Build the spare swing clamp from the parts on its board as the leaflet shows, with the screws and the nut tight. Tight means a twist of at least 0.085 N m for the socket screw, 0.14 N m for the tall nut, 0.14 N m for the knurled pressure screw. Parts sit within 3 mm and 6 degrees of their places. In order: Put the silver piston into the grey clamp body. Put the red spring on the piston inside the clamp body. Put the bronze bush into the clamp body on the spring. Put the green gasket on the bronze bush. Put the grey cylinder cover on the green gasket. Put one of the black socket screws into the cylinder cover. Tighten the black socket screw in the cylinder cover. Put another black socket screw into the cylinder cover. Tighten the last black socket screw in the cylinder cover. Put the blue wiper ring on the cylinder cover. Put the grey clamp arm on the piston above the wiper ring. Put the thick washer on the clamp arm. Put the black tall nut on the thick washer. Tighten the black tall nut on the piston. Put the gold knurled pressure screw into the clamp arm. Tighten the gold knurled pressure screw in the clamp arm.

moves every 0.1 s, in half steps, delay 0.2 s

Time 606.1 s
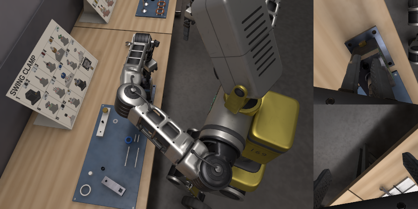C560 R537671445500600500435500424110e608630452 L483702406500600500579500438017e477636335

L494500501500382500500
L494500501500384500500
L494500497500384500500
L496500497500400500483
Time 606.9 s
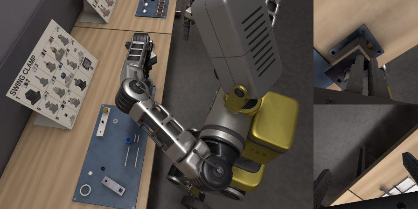C560 R537671445500600500435500424110e608630452 L482702406500600500593500537009e479633336

L506500499500616500500
L504500499500616500500
L505500497500616500500
L503500496500600500510
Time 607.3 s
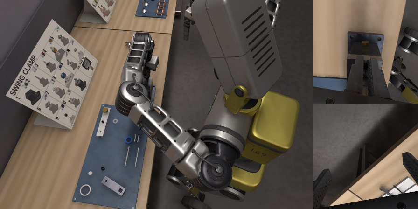C560 R537671445500600500435500424110e608630452 L483702406500600500587500451009e477636335

L500500500500518500508
L495500503500430500500e506490503
L495500503500392500500
L495500503500384500500
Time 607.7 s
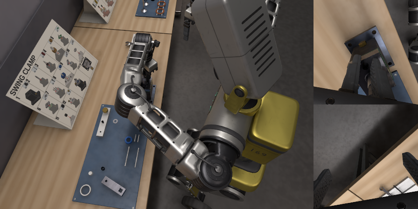C560 R537671445500600500435500424110e608630452 L483702406500600500579500438017e477636335

L494500501500382500500
L494500499500384500500
L494500497500384500500
L496500497500392500500
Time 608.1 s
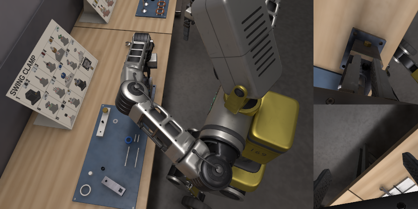C560 R537671445500600500435500424110e608630452 L482702407500600500598500522017e478634336

L496500497500432500500
hold
hold
L500500502500500500500
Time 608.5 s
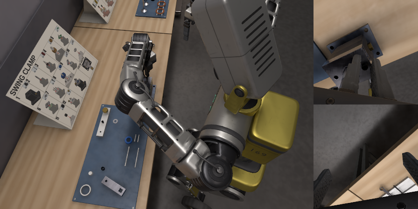C560 R537671445500600500435500424110e608630452 L481702406500600500573500568017e478632336

hold
hold
L504500501500550500483e500500498
L506500501500600500500
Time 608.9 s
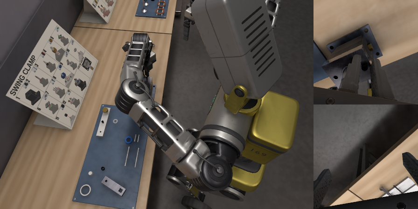C560 R537671445500600500435500424110e608630452 L481702406500600500573500568017e479632336

L506500503500616500500
L506500501500616500500
L506500499502616500500
L506498499502616500500
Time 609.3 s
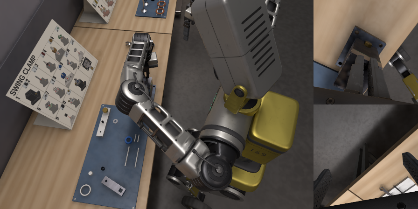C560 R537671445500600500435500424110e608630452 L482702407500600500600500493009e478635336

L505498497500616500500
L503498496500600500510
L500498500500518500509
L497500504500430500500e507488505
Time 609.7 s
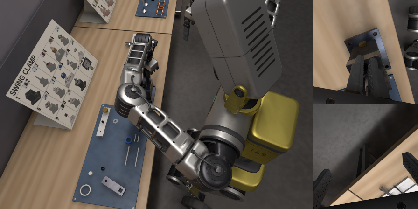C560 R537671445500600500435500424110e608630452 L483702406500600500561500421014e477637335

L495502503500390500500
L494500501500384500500
L494500501500384500500
L494500501500384498500
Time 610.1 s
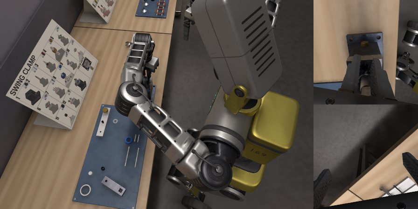C560 R537671445500600500435500424110e608630452 L482702406500600500597500478018e478634335

L494500497500384498500
L495500495500398500483
L500500500500482500500
L504500503500570500500
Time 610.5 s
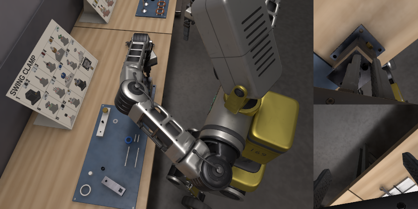C560 R537671445500600500435500424110e608630452 L481702406500600500581500558012e478632335

L506500503500610500500
L506500501500616502500
L506500499500616500500e498504500
L506500499500616500500
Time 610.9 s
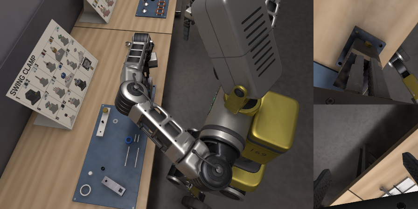C560 R537671445500600500435500424110e608630452 L482702407500600500600500494009e478635335

L505500497500616500500
L505500497500600500510
L500500500500518500508
L497500504500430500500
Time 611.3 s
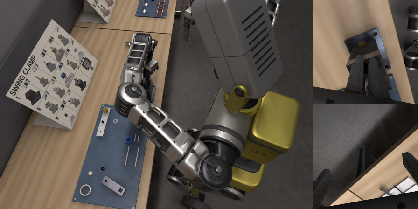C560 R537671445500600500435500424110e608630452 L483702406500600500562500421014e477636335

L495500503500392500500
L493500503500384500500
L494500501500382500500
L494500499500384500500
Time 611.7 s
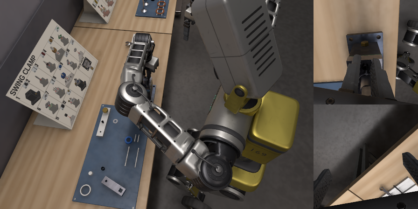C560 R537671445500600500435500424110e608630452 L482702407500600500598500478017e478635336

L496498497500384500500e506480499
L496498497500400500483
L500500500500482500500
L504500503500570500500
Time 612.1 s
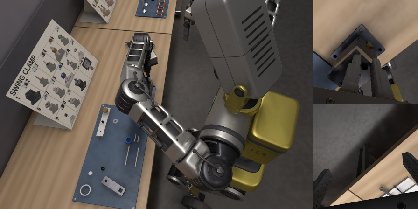C560 R537671445500600500435500424110e608630452 L481702406500600500581500558009e479632336

L506500503500610500500
L506500501500616500500
L506500501500616500500
L506500499500616500500
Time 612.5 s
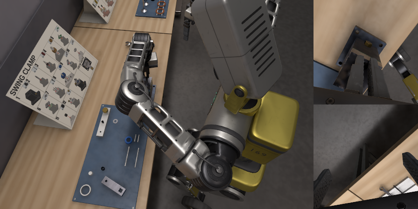C560 R537671445500600500435500424110e608630452 L482702406500600500600500493008e478634336

L504500499500616500500
L505500497500600498510
L500500500500518498509
L497500504500430500500
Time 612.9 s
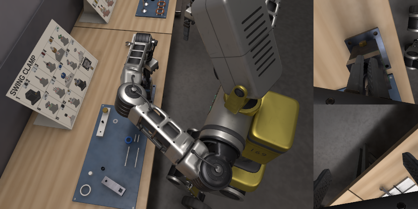C560 R537671445500600500435500424110e608630452 L483702406500600500562500421014e477637335

L495500503500392500500e507486505
L495500503500384500500
L494500501500382500500
L494500499500384500500
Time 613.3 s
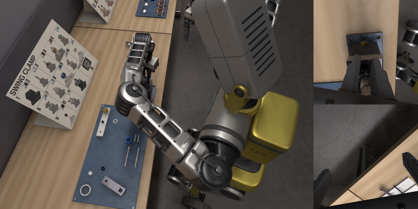C560 R537671445500600500435500424110e608630452 L482702407500600500598500478017e478635336

L494500497500384500500
L494500497500400500483
L498500500500482500500
L504500503500570500500
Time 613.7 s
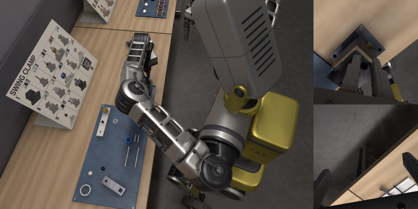C560 R537671445500600500435500424110e608630452 L481702406500600500581500558009e478633336

L506500503500610500500
L506500501500616500500
L506500499500616500500e497504495
L506500499500616500500
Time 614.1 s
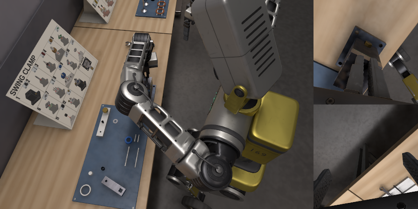C560 R537671445500600500435500424110e608630452 L482702407500600500600500493009e478635336

L505500497500616500500
L503500496500600500510
L500500500500518500508
L497500504500430500500
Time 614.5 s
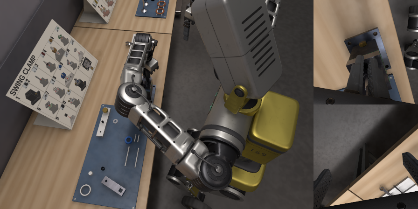C560 R537671445500600500435500424110e608630452 L483702406500600500562500421014e477636335

L497500504500392500500
L496500501500384500500
L494500501500382498500
L492500501500384500500e506484501
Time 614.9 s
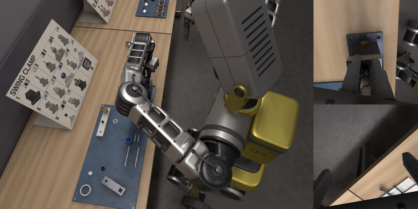C560 R537671445500600500435500424110e608630452 L483702406500600500597500478017e478635336

L494500499500384500500
L496500497500400500483
L498500498500482500500
L502498502500570500500
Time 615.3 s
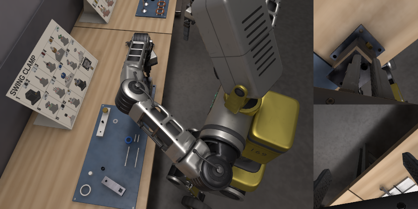C560 R537671445500600500435500424110e608630452 L481702406500600500581500558015e479632336

L506498503500610500500
L506498501502616500500
L506498499502616500500
L506498499500616500500
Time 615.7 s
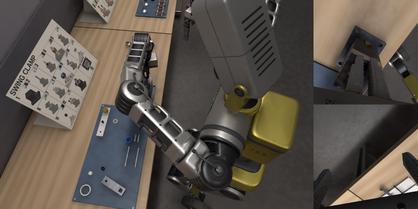C560 R537671445500600500435500424110e608630452 L482702407500600500600500493009e478635335

L505498497500616500500
L503498496500600500510
L500498500500518500508
L498500502500430500500e507488507
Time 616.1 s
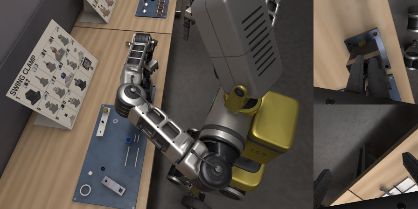C560 R537671445500600500435500424110e608630452 L483702406500600500562500421019e476637335

L495502503500392500500
L495500503500384500500
L496500501500382500500
L494500499500384500500
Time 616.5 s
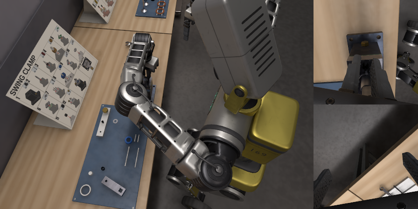C560 R537671445500600500435500424110e608630452 L482702407500600500598500478017e478635336

L494500497500384500500
L494500497500392500500
L496500497500434500500
L500500500500476500500
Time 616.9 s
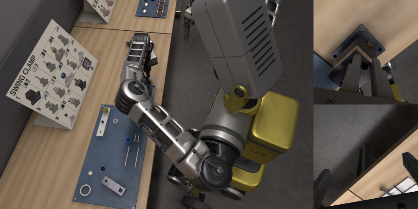C560 R537671445500600500435500424110e608630452 L481702406500600500580500560017e478632336

L500500500
hold
L500500500500510500483
L502500502500550500500
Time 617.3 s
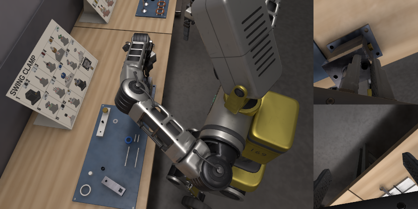C560 R537671445500600500435500424110e608630452 L481702406500600500573500568017e479632336

L504500503500594500500
L506500503500612500500
L506500501500616500500
L506500499500616500500
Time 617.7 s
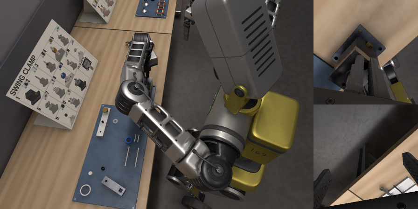C560 R537671445500600500435500424110e608630452 L482702407500600500599500516009e478634336

L506500499500616500500
L505500497500616500500e496504497
L503500496500600500510
L500500500500518500509
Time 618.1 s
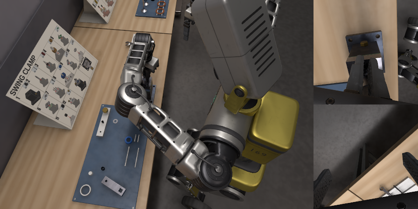C560 R537671445500600500435500424110e608630452 L483702406500600500574500433009e477636335

L497500504500430500500
L497500504500392500500
L496500501500384500500
L494500501500382498500
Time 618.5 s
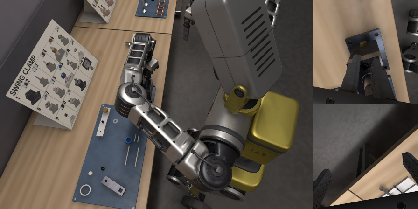C560 R537671445500600500435500424110e608630452 L483702406500600500590500457018e477636335

L494500499500384500500
L494500497500384500500e504484501
L496500497500400500483
L498500500500482500500
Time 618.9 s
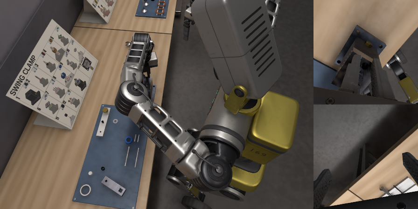C560 R537671445500600500435500424110e608630452 L481702406500600500590500543018e478633335

L504500503500570500500
L506500503500610500500
L506500501500616500500
L506500501500616500500
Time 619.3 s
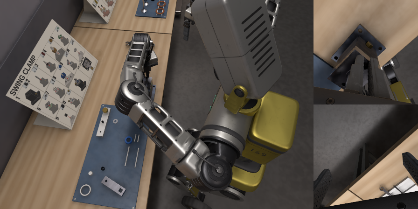C560 R537671445500600500435500424110e608630452 L482702406500600500599500515009e478634336

L506500499500616500500
L504500499500616500500
L504500499500600500510
L500500500500518500508e500496498
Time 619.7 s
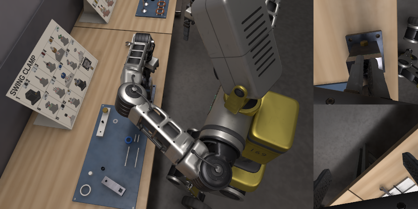C560 R537671445500600500435500424110e608630452 L483702406500600500574500433009e477637335

L497500504500432498500
L495498503500392498500
L494500501500384500500
L494500501500382500500
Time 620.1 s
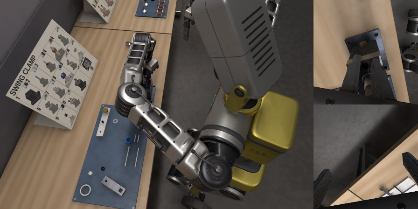C560 R537671445500600500435500424110e608630452 L483702406500600500590500457017e477636335

L496500499500382500500
L494500497500384500500
L494500497500400500483e506482503
L498500500500482500500
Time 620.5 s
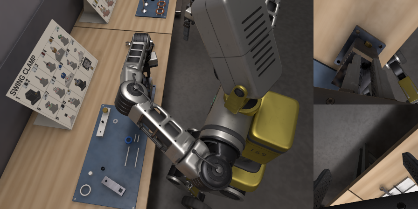C560 R537671445500600500435500424110e608630452 L481702406500600500590500543017e478634335

L504500503500570500500
L506500501500610500500
L506500501500618500500
L506500499500618500500
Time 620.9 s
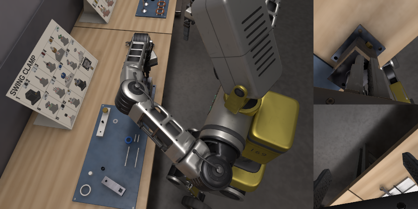C560 R537671445500600500435500424110e608630452 L482702406500600500599500516009e478634336

L506500499500618500500
L505500497500618500500
L505500497500600500510
L500500500500518500509
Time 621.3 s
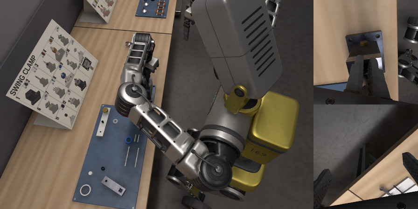C560 R537671445500600500435500424110e608630452 L483702406500600500574500433009e477637335

L497500504500430498500
L495500503500392500500
L496500501500384500500e506486503
L494500501500384500500
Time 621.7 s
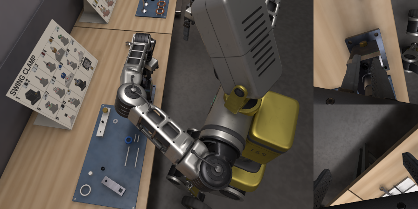C560 R537671445500600500435500424110e608630452 L483702406500600500590500457018e477636335

L494500499500384500500
L494500499500382500500
L494498497500392500500
L498500498500434500500
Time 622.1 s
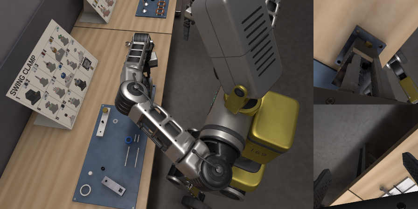C560 R537671445500600500435500424110e608630452 L481702406500600500590500543018e478633336

L498500500500476500500
L500500500
hold
L500500500500502500483
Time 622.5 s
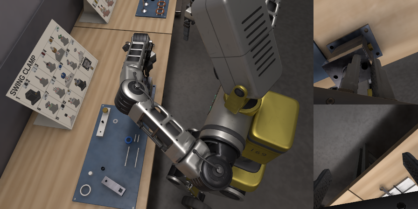C560 R537671445500600500435500424110e608630452 L481702406500600500573500568018e478633335

hold
hold
hold
L500500500500508500500
L502500500500544500500
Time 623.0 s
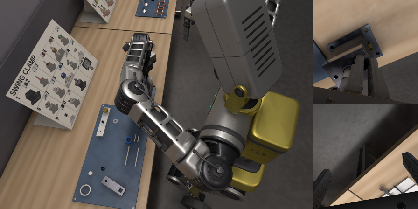C560 R537671445500600500435500424110e608630452 L481702406500600500574500568009e478633335

L504500503500582500500
L506500503500600500500
L506500501500602500500e500502500
L506502501500604500500
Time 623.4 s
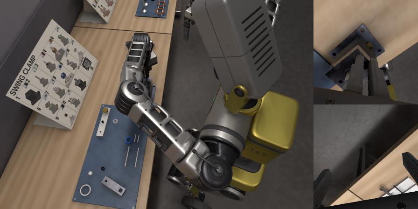C560 R537671445500600500435500424110e608630452 L482702406500600500595500532009e478634336

L506502499500604500500
L504502499500600498500
L505502497500590498500
L502502498500558500500
